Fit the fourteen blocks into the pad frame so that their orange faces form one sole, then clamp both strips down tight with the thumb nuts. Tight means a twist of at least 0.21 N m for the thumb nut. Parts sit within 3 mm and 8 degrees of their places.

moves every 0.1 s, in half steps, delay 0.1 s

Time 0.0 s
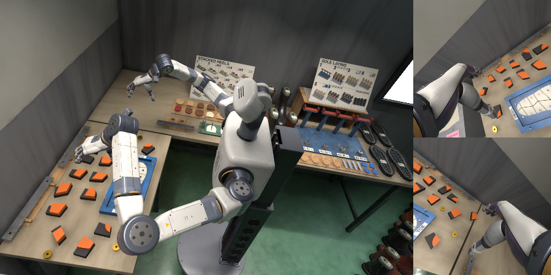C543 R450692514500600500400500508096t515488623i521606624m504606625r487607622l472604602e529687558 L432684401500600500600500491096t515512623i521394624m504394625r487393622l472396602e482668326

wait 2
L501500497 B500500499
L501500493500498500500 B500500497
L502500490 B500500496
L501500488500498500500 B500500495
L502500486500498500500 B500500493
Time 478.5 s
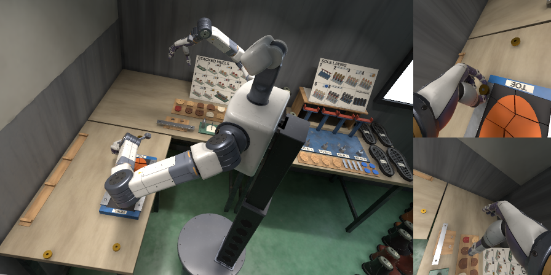C543 R491658560500600500410500543096t515488623i521606624m504606625r487607622l472604602e581652573 L436753468500600501567500426009t504470624i526438625m507455570r490458563l478459556e463680370

Li499512497
Lt496498500i503501500
Lt495501500i505498500
Lt496502500i503496500
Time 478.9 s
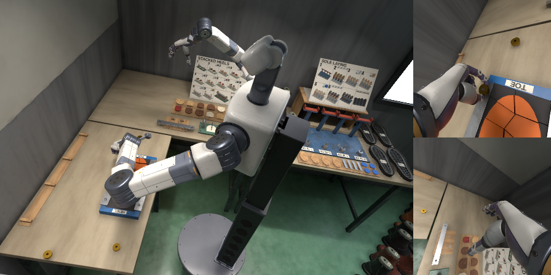C543 R491658560500600500410500543096t515488623i521606624m504606625r487607622l472604602e581652573 L436753468500600501567500426006t499469624i530441625m507455570r490458563l478459556e463680370

Lt502505500i498494500
Lt510508500i490492500
Lt515508500i485492500
Lt514504500i487496500
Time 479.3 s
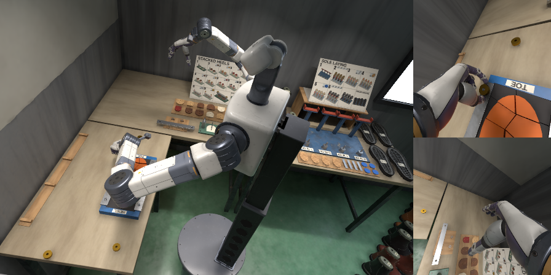C543 R491658560500600500410500543096t515488623i521606624m504606625r487607622l472604602e581652573 L435753468500600501567500426018t506476625i522431625m507455570r490458563l478459556e463680370

Lt509498499i493502499
Lt504492499i498509499
Lt502488498i501512498
Lt498489498i501512498
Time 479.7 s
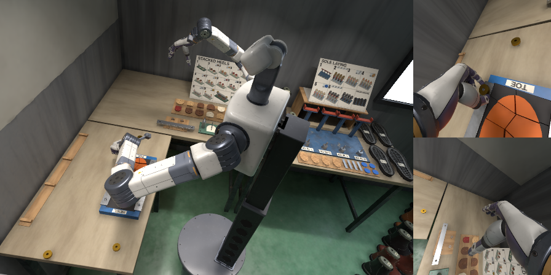C543 R491658560500600500410500543096t515488623i521606624m504606625r487607622l472604602e581652573 L435753468500600501567500426015t515474624i515433625m507455570r490458563l478459556e463680370

Li502511498
Lt497489498i503511498
Lt496488498i504511497
Lt496487498i505512497
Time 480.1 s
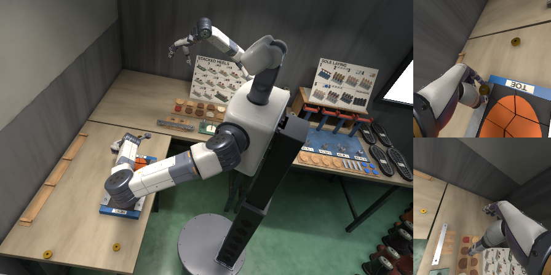C543 R491658560500600500410500543096t515488623i521606624m504606625r487607622l472604602e581652573 L435753468500600501567500426014t511474625i518434626m507455570r490458563l478459556e463680370

Lt496486498i505513497
Lt497486498i504513497
Lt498486498i502513497
Lt500486498i500512497
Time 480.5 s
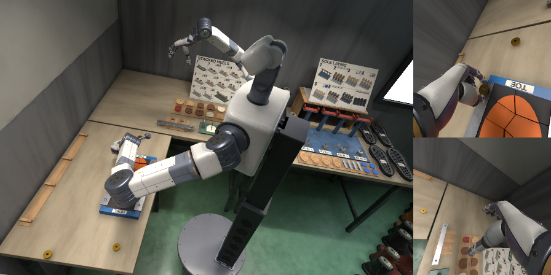C543 R491658560500600500410500543096t515488623i521606624m504606625r487607622l472604602e581652573 L435753468500600501567500426007t502469624i527439625m507455570r490458563l478459556e463680370

Lt497498500i503502500
Lt496501500i505499500
Lt496502500i505497500
Lt499504500i500495500
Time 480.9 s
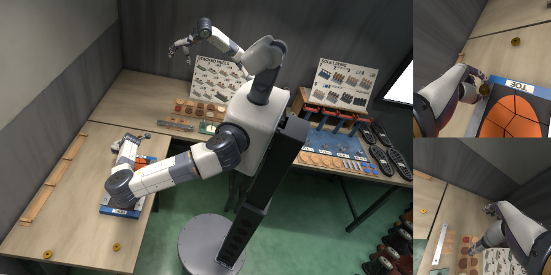C543 R491658560500600500410500543096t515488623i521606624m504606625r487607622l472604602e581652573 L435753468500600501567500426007t497469624i532439625m507455570r490458563l478459556e463680370

Lt507507500i493492500
Lt514508500i487492500
Lt516507500i486494500
Lt510502499i490500499
